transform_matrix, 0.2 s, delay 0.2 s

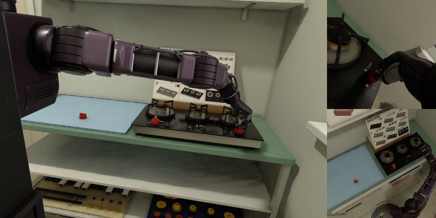R 432 -645 96, 0 -1 -100, 7 -100 1, 5, tips 13 31 104, 20 49 105, 5 48 106, -9 36 47, -18 35 42. Base. Camera -394 -438 417, 94 13 -33, 15 -99 6
matrix: 0.998 0.070 -0.002 0.432 0.070 -0.997 -0.014 -0.645 -0.003 0.014 -1.000 0.096; gripper: 0.005; thumb: 0.013 0.031 0.104; index: 0.020 0.049 0.105; middle: 0.005 0.048 0.106; ring: -0.009 0.036 0.047; little: -0.018 0.035 0.042
base: 0.000 0.000 0.000

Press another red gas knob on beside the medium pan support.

matrix: 0.999 0.051 -0.002 0.432 0.051 -0.999 -0.013 -0.646 -0.003 0.013 -1.000 0.088; gripper: 0.000; thumb: 0.013 0.048 0.098; index: 0.019 0.041 0.103; middle: 0.005 0.038 0.101
